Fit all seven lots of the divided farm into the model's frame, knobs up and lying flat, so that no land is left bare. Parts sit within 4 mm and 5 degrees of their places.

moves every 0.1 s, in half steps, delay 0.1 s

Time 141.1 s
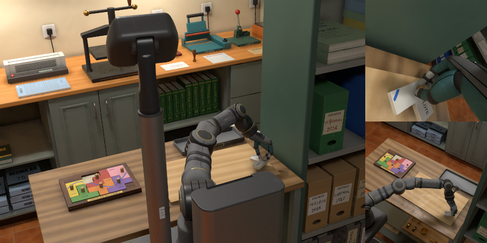C526 R569736649500600500598500478007t513529604i517548605m503549605e507685581

R467450498500490500500e452472497
R444460499500480500500
R427478497500470500500
R419492495498462500500t501505499
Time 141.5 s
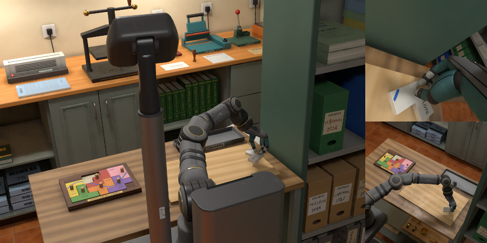C526 R563729648500600501599500485007t513529604i517548605m503549605e500680581

R414498492498458500500t501506499i500498500
R414500494498458500500m500497499
R414502494498458500500t500506498
R414502494498460500500i500497499
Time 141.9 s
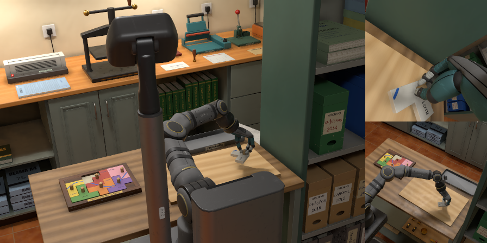C526 R548728647500600500600500510006t514530604i517548605m503549605e483673576

R414500494498460500500
R417498495498458500500
R417498495498458500500
R417500495498458500500t499503499i500499499
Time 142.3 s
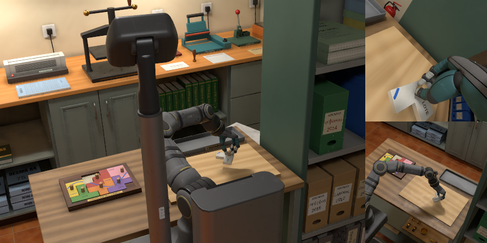C526 R533728646500600499594500534006t513530604i518548605m503549605e473667569

R414500494498458500500
R414500494498458500500
R414500494500460500500e471472458
R415500496500460500500e476474460
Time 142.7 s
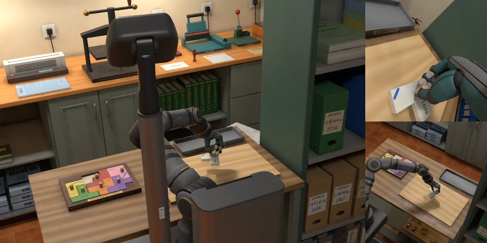C526 R518728645500600498583501556006t513529604i518548605m503549605e467661561

R415500496498458500500e482472461
R415498496498458500500
R415498496498458500500
R414498494500458500500
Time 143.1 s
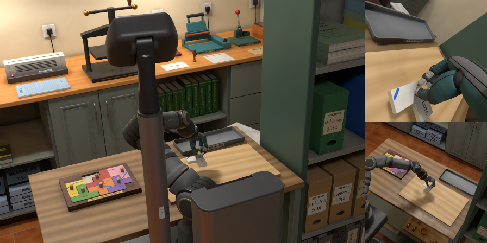C526 R504728645501600498566501575006t513529604i518548605m503549605e463656555

R414500494500458500500t500504499
R416500493498458500500
R417500495498458500500
R415500496498458500500
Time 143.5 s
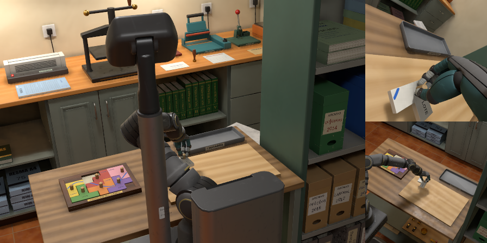C526 R489729643502600498546501589006t513529604i518548605m503549605e463651550

R415500496500458502500t500505499i500498500
R415500496500458502500
R417500495500460500500
R415500496500460500500
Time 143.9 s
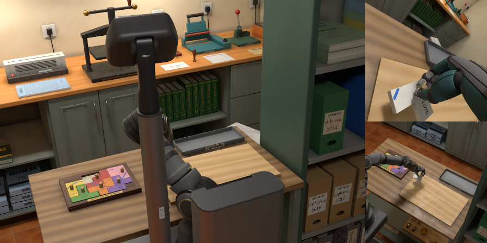C526 R474729642502600498522501597006t513529604i518548605m503549605e465648547

R413498496498458500500
R414498494498458500500
R416498493498458500500
R416498493500458500500
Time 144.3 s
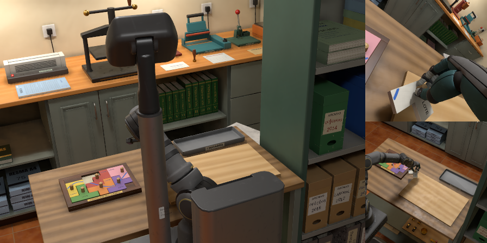C526 R459729641503600498498502600006t513530604i518548605m503549605e467646547

R414498494500458500500
R415500496500458500500
R417500495500458500500
R417500495500458500500
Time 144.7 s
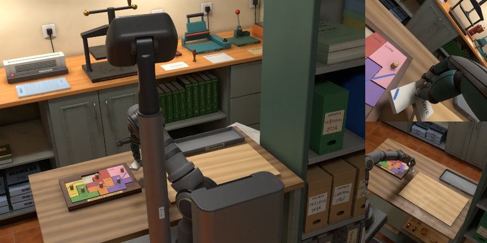C526 R444729640504600499473502596006t513530604i518548605m503549605e469646548

R416498493500458502500
R416498493499458502500
R416498493498458500500e494524520
R417498495500458500500
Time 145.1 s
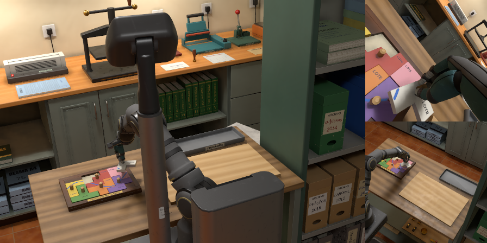C526 R430729639505600500450503586006t513530604i518548605m503549605e470648552

R415500496500458500500
R415500496500458502500
R417500495500460502500
R417500495500466500500
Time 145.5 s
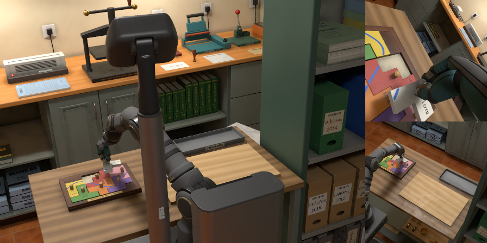C526 R415729639505600501430503571006t513530604i518548605m503549605e468653556

R417500495500474500500
R417504495500484500500
R423508496
R446520497
